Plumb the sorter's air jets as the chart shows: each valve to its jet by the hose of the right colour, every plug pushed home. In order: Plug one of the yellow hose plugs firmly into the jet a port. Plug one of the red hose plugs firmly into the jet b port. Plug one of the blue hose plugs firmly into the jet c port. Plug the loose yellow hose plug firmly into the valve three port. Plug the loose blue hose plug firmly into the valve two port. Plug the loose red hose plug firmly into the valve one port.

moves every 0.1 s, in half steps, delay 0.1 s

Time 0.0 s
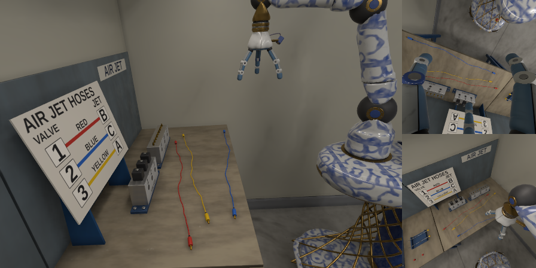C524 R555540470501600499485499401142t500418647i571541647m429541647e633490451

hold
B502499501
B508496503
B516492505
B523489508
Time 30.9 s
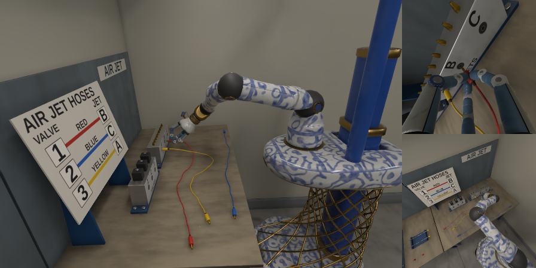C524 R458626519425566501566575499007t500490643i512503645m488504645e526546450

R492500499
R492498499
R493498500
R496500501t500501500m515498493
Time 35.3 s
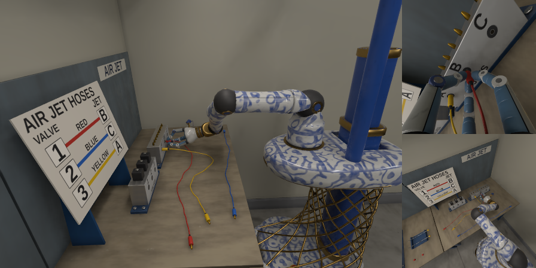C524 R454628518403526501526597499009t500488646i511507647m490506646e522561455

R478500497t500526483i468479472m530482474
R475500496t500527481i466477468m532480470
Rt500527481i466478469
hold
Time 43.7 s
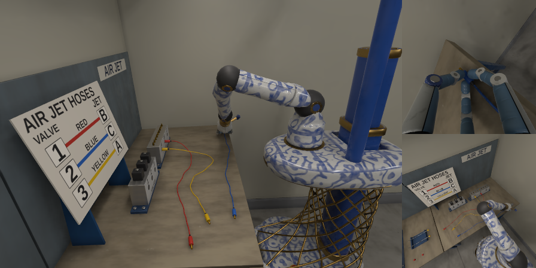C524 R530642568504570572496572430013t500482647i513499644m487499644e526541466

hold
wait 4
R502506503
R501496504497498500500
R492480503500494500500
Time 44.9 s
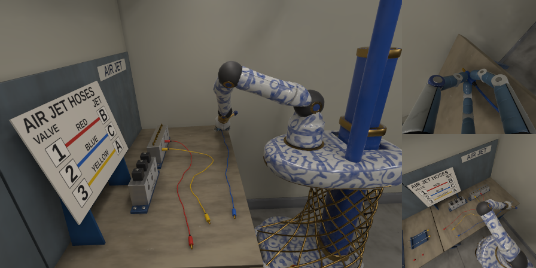C524 R524635569495567574504574433009t500489644i512504645m487504645e528537463

R446486491515466504500i489497494
R446488488514466505500
R446490488511464504500t500502499
R448492487511464504500
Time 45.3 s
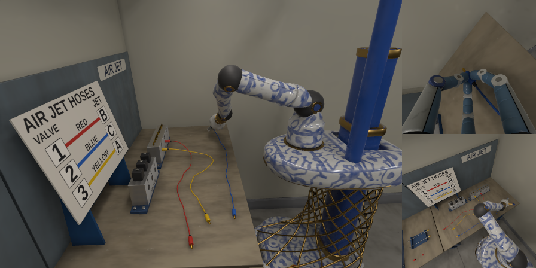C524 R510631567472558576520581446008t500491644i512504645m488504645e527540458

R448492484509464506500i489498495m511497495
R450492483506464505500
R452494483505464504500
R453494480505464504500
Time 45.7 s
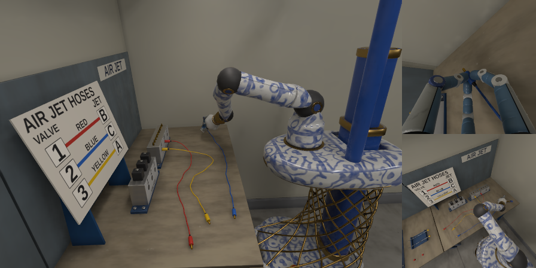C524 R499630563453553570530585456008t500491644i512504645m488504645e526542458

R452492479502462503500
R453492478498462501500e502486533
R455492476497462500500e504484535
R456492475499462498500e503486530
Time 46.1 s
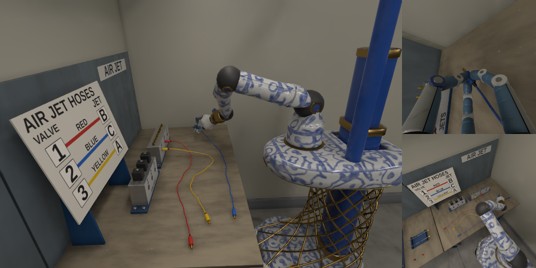C524 R488628558435552555540585466008t500491644i512504645m488504645e526541462

R456490475498464497500e504486532
R458490474496464495500m512498495
R458490471497464492500
R458490471496464491500
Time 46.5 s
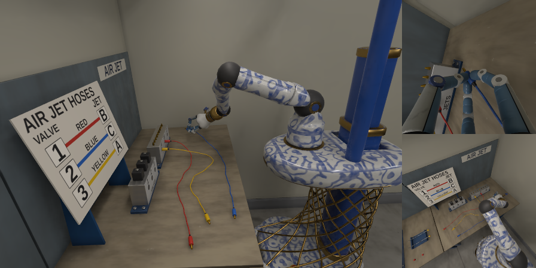C524 R476626551423556532552583479008t500491644i512504645m488504645e527538469

R460490473496464491500
R460492473496464488500m512497494
R460492473498466487500t500501500
R462496476500472490500i488498495
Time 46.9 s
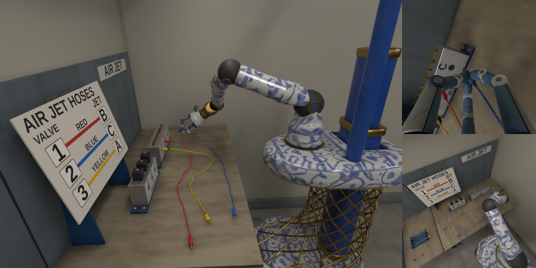C524 R468625545422562512561579490008t500491644i512504645m488504645e528536473

R464502482500478493500m512498494
R472506489499486496500
R480508497
R490506500i488498494
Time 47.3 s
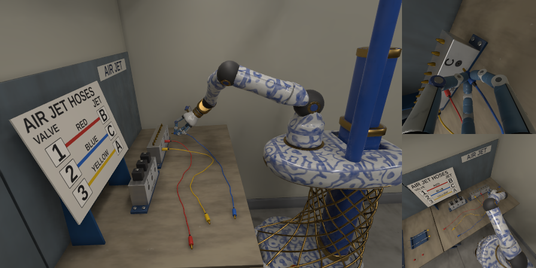C524 R461626541425566501566575499008t500491644i512504646m488504645e527539476

hold
R500500500
hold
hold
R494498499500498503500t500503498i486497493m514497493
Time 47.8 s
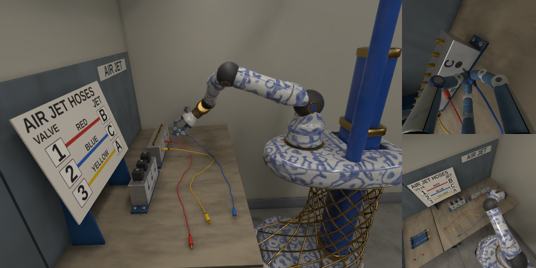C524 R460626541424565502565576499008t500491644i512504645m488504645e527539476

R488498497499496506500m515497492
R486500498
R486500498i485497492
R489500498t500502499
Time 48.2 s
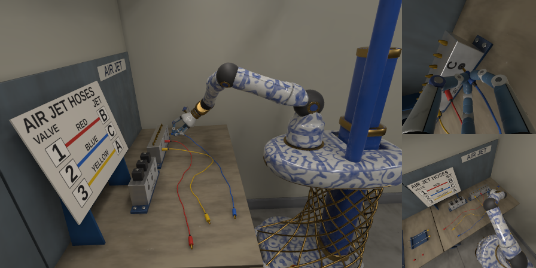C524 R458626541423564500564577500007t500491643i512504645m488504645e527540477

R490498500
R491498502
R493500500
hold
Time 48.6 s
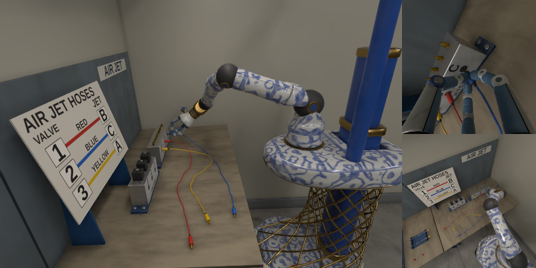C524 R455626541423564500564577500007t500491643i512504645m488504645e527541477

hold
Rm515497492
hold
Rt500503499i483497491m517496491
R496498501t500504498i482496490m518496490
R492498499
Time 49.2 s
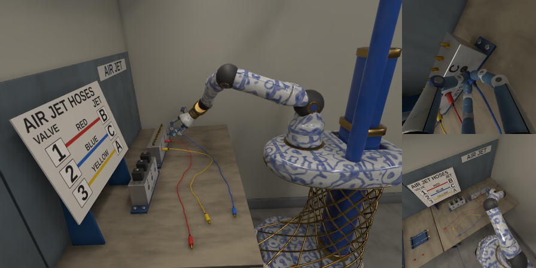C524 R455626541423564500564577500006t500492643i512504645m488504645e527541477

R490498497m519495490
R489498498i482495490
R486498498m518495490
R486500498t500502499i482495490m518495490
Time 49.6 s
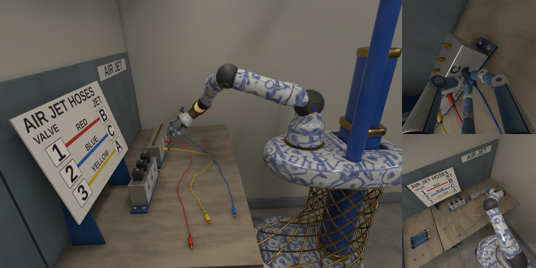C524 R454626541423564500564577500006t500493643i512505645m488505645e527541477

R486500498
Rt500501500
hold
hold
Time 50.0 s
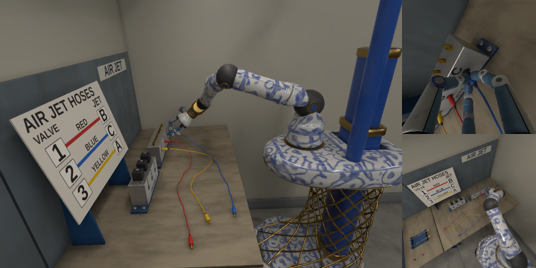C524 R453626541423564500564577500005t500494642i512505645m488505645e527541477

R496502498501500504500i490497496m510497496
R502502499500500510500t500500499i499500500m501500500
R503504498498500521500t500499500i501500500m499500500
R506506498498500531500t500498500i501501499m499501499
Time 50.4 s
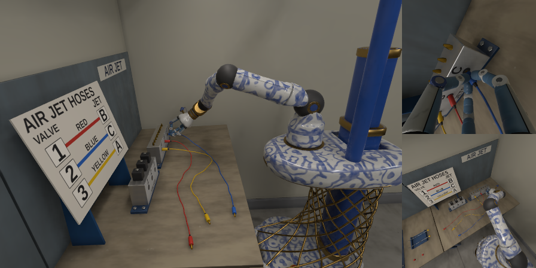C524 R454626541420560500560580500007t500494642i513506646m487506646e527541477

R507508500499500536500t500497500i501501499m499501499
R508510501499500536500t500496501i501502500m498502500
R508512501499502536500t500491502i505504501m495504501
R507516502500502533500t500490503m495504501
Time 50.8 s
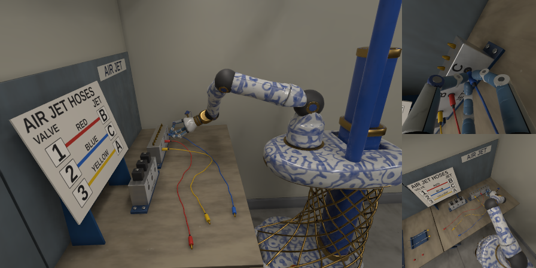C524 R455627541407537501537593500013t500490643i515507645m485507645e525546481

R504512502500500520500t500492503
Rt500495502
Rt500497501m500501501
Ri500501500
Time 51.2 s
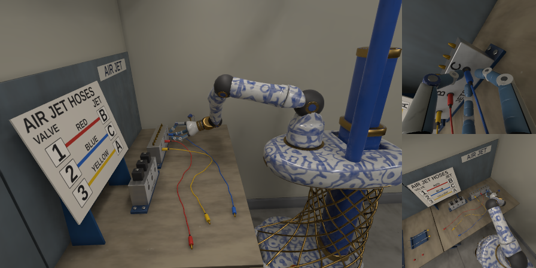C524 R455628541403526501526597500026t500480646i519510646m481510646e525552485

Rt500502500i498499500m502500500
Rt500504500i496498500m504497500
R499502498t500504500i496498500m504497500
Rt500504500i496498500m504497500
Rt500504500i496498500m505498500
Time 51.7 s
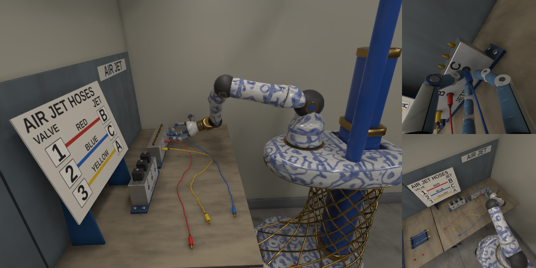C524 R455629541403526501526597500018t500483646i515509646m485508647e524553485

Rt500504500i496498500m505498500
Rt500504500i496498500m505498500
R500498500t500499500i496498500m501499500
R498498501t500506497i492496496m508495495
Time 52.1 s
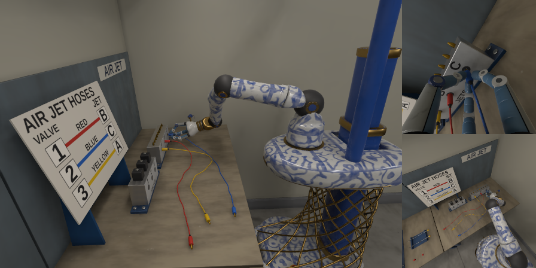C524 R455629541403526501526597500012t500486647i512507647m488507648e524553485

R493496500t500517490i479488485m523487484
R488496501t500526483i469482473m532481472
R483498498t500522487i474484479m528484478
R478498497t500524485i472483476m530482475
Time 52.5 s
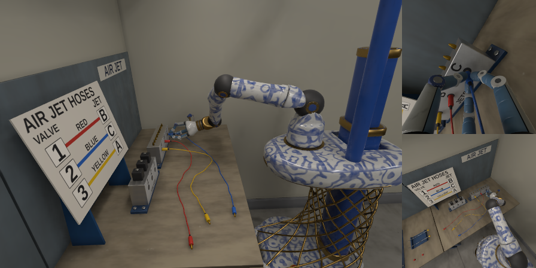C524 R454628541403526501526597500008t500488645i510506645m490506646e525552485

R475498496t500526483i469481472m533480471
R474498495t500526482i468480470m534479469
R475500496t500526482i467480470
hold
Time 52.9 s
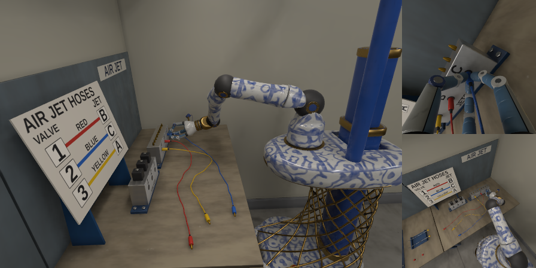C524 R452628541404526502526596499007t500490644i510506645m490507645e524553485

hold
R489500498t500514492i481489487m519488487
R493500500t500499500i499500500m501500500
R497500500i501500500m499500500
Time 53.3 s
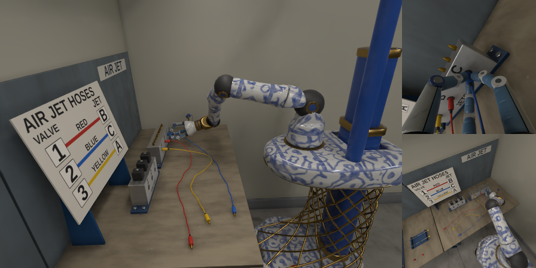C524 R453628541403526501526597500008t500490644i510507645m490508646e524553485

R500502500t500498500i501500500m499500500
R502502499t500498500m499500500
R504500499t500498500i501501500m499501500
R504500499t500493501i506503500m494503500
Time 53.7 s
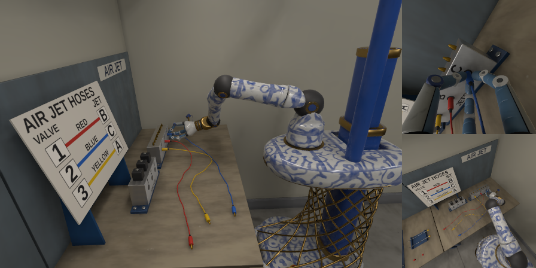C524 R453628541403526501526597500014t500486645i513508646m488509646e524553485

Rt500492501i507504500m494502500
R503500500t500494501i505502500
R506498501
R510496500t500499501
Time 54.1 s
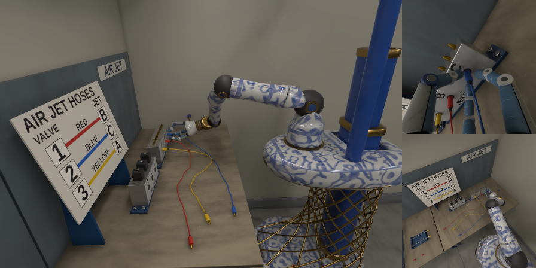C524 R454628541403526501526597500026t500479646i518511646m482511646e524553485

R510496500
R506498501m499500500
hold
hold
R510490500
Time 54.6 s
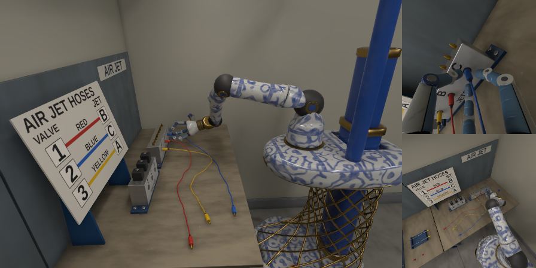C524 R455628541403526501526597500028t500478647i518511646m481511646e525552485

R518478497
R524464485499494498500
R528458467500488497500
R522466436501478494500
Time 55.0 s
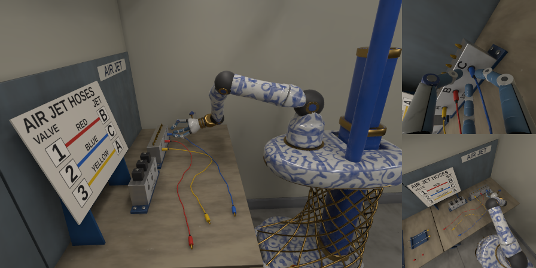C524 R460622539404527499527596500028t500478647i518511646m481511646e526545482

R514480409501468492500
R510488397502462489500
R512490396502462489500t500502500i499499500m502499500
R512494396503462490500t500504498i496497498m505497498
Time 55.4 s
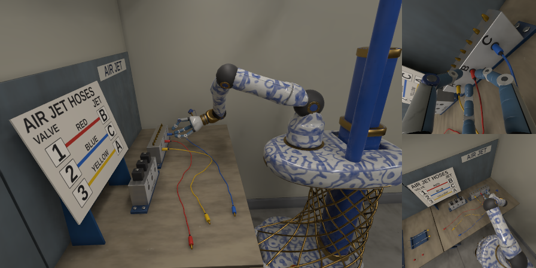C524 R462618521407532481531595507028t500478647i519511646m481511646e527540476

R510496397503462490500t500502500i499499500m501499500
R513498398503462490500t500504498i496498498m505497498
R514502399506462491500t500508497i490495496m510494495
R514504399506460491500t500501500i499500500m501499500
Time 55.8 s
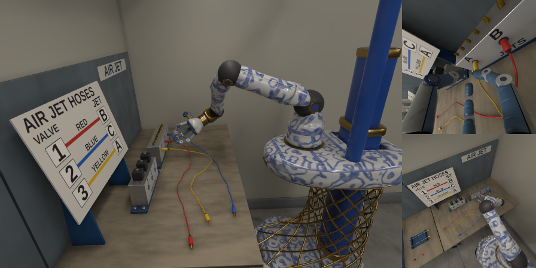C524 R465617498418539458535592518021t500481646i516509645m484509646e528536467

R515504401506462491500t500496502i504502502m495503502e505498454
R517506402506462491500e507500452
R517508402507462492500i504502502e508500454
R519508406508462494500e510500453
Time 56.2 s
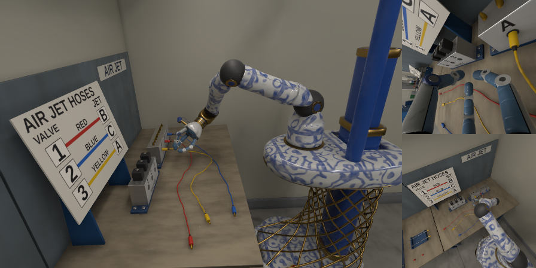C524 R469619473438547437533588534022t500481646i516509646m484509646e530535454

R523510408508462494500
R523512410508464494500
R524514412508464494500m500500501
R527514412509464496500
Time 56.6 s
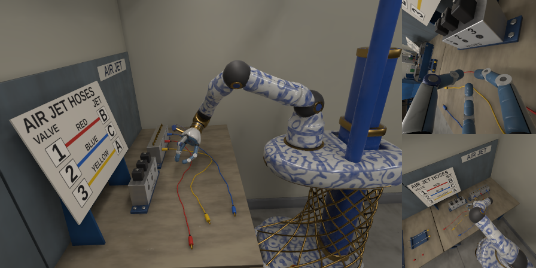C524 R474621455457553427527585546024t500480646i517510646m483510646e532535446

R528514414509464496500e514508452
R529516418509464496500e514512452
R530516420510464497500e516510455
R531516422509464498500e518510457
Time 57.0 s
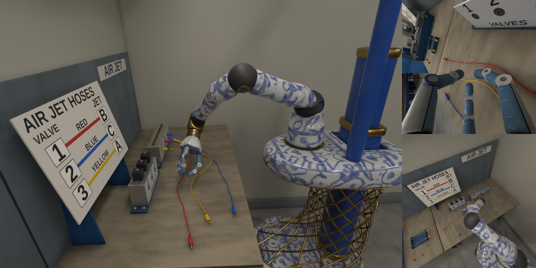C524 R481625433483560422513580559024t500480646i517510646m483510647e536537434

R532516423510464500500
R533518425510464500500
R534516429510464500500
R533514435510466500500
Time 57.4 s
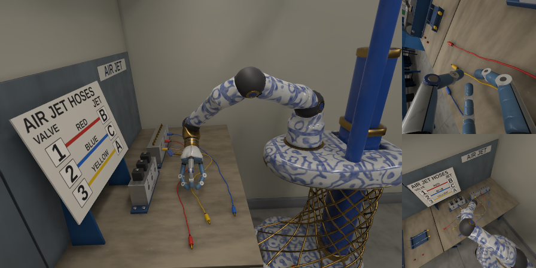C524 R489629416504566425496575566024t500480646i517510646m483510647e540539424

R529514443508470501500
R522514459506478501500e514516472
R514514475503488500500
hold
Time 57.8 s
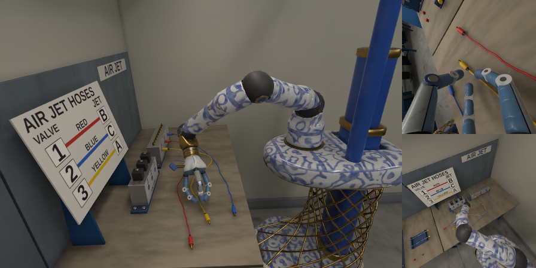C524 R494632406518570431483571568024t500480646i517510646m483510647e543541419

R500500497500498500500
R500500500
hold
hold
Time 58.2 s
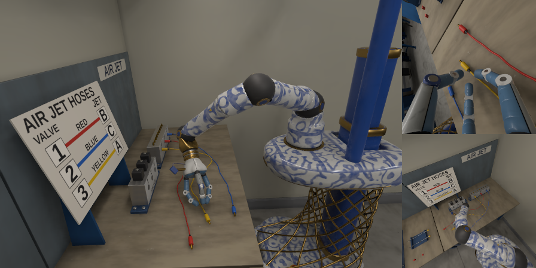C524 R495633405519571432481571568024t500480646i517510646m483510647e543542418

hold
R506502488
R511506474
R515518464500498500500
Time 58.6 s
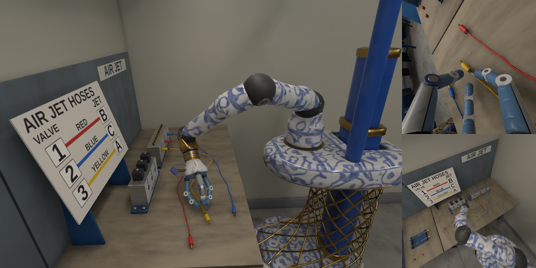C524 R496634403519571432481571568024t500480646i517510646m483510647e543542418

R519530458
R514532469500498500500
R508528487
R500524497
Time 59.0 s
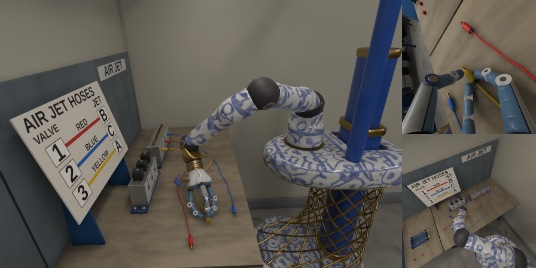C524 R499639396521570432480571568022t500480646i517508646m483508646e545544414

R500524497m499504501
Ri502506502m498506502
Ri503507503m497508503
Ri504510504m497511504
Ri504511505m496512504
Ri505513505m496514505
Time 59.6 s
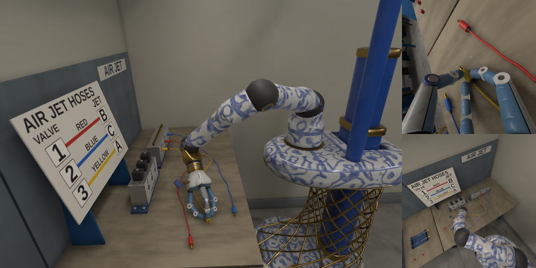C524 R499641396520570432480571568019t500480646i516502644m483501644e544546415

R502518493i505514506m496515505
R502522493t500502500i500512504m500512504
Rt500504500i497507503m503508503
Rt500505500i497506503m504507503
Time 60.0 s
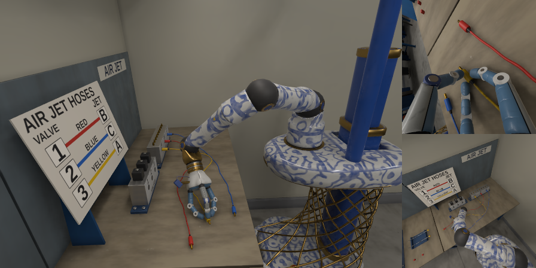C524 R499641396520570432480571567019t500481646i516501644m483501644e544546415

Rt500499500i497506503m504507503
Ri501509503m504507503
Rm502508502
Rt500506498i496507500m504507500
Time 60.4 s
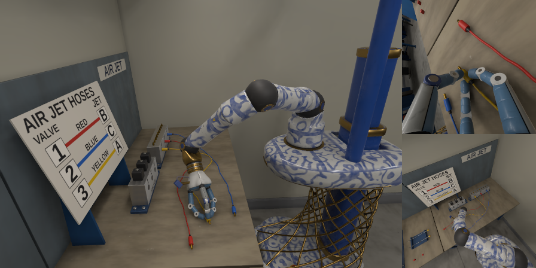C524 R499641396520570432480571567016t500480647i514499644m487498644e544546415

Rt500509497i493505499m506506499
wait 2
Rt500507498
R504516495503500500500
hold
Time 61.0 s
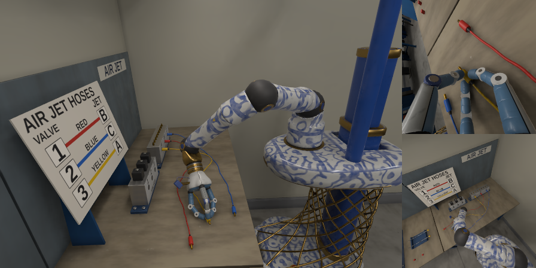C524 R499642396520570431480572567014t500481646i513499643m487498643e544546415

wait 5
R502516496
R502506496
R502496496
R497480500502506499500i493503499m507503499e512486493
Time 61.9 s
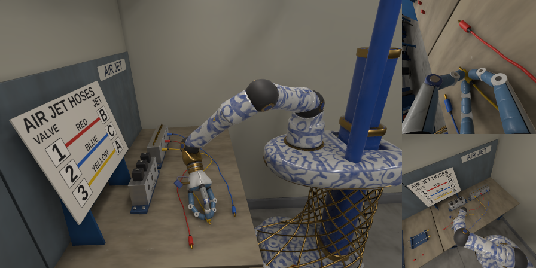C524 R499641396520570432480571567012t500484646i513502644m488502645e545545414

R490466503500514500500i491499497m508500497
R479466508498526501500t500503498i491498496m509499496
R471476514500534500500t500504498i490498495m510498495
R468482517500536500500i489497495m511498495
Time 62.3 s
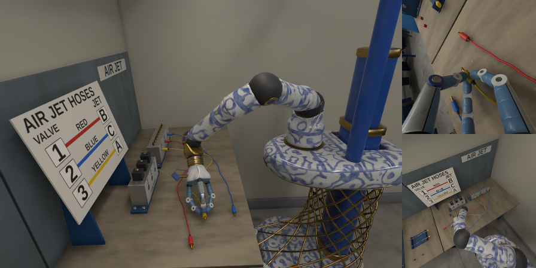C524 R495635397510570429490571569009t500489644i513503645m488503645e547541414

R469486518497536500500
R468486521497538500500
R468488524498538501500
R471490524498536501500e510486497
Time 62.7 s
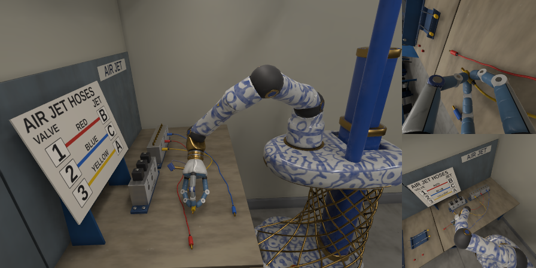C524 R487631402488569429512572568008t500490643i512503645m488503645e548535417

R472492529498538501500
R473494530498538501500i489498495
R474492532498538501500
R475492534500536500500
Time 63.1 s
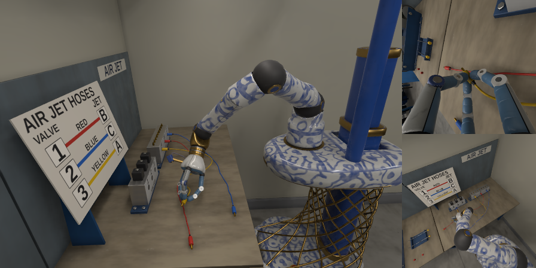C524 R481630408470568433529573562008t500490643i512503645m488503645e550533416

R475494536500536500500
R476494538500538503500
R480494540500538503500
R481492542498538501500t500501500e514494492
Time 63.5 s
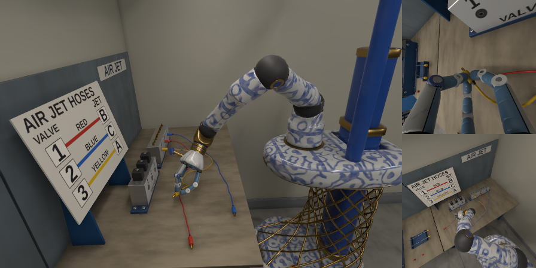C524 R475629417452568444544574551008t500490643i512504645m488503645e552529417

R480492543498538501500
R481492544501538502500m512499495
R483492548501536502500
R485492546500536503500
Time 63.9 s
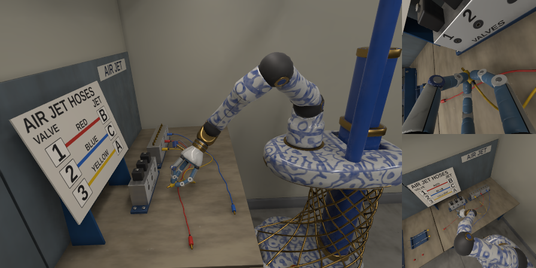C524 R470627428436567462557574534008t500490644i512504645m488503645e555527416

R485494549500538503500
R486492551501538502500
R487492550500538500500
R487492550498538501500i488498494
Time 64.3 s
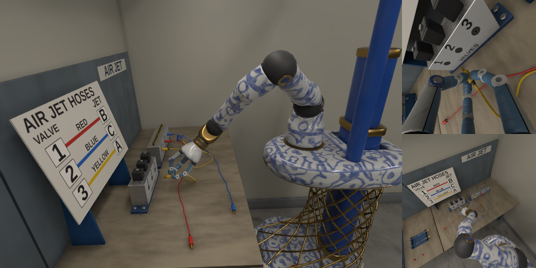C524 R467625439428566478564575519008t500490644i512504645m488503645e556526415

R486494551500536503500
R485498544501532502500
R482502533501526502500
R482508519501514502500
